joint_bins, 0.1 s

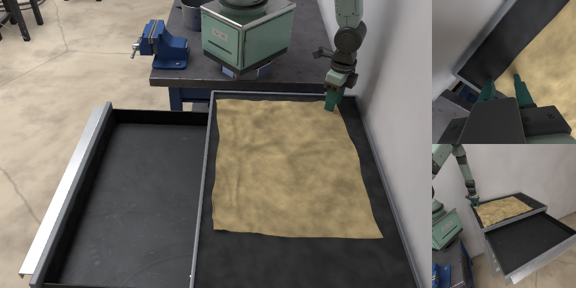R joints 8 47 9 119 -24 16 11, 407 -36 123, 0 0 -100, 18 -98 0, 40. Camera 885 -938 850, -55 48 -68, 67 75 0

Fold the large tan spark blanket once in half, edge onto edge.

134 122 132 130 128 132 123 108
